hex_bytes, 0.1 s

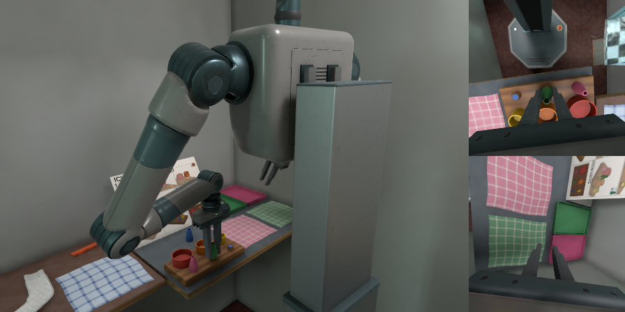R 135 490 1366, -31 90 31, -61 -44 66, 28. L -85 599 943, 0 100 0, -71 0 -71, 29. Base. Camera 658, 0 26 97, 100 2 0

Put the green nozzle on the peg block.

800800800800800800C8C7FD801817800800800CD2800800800
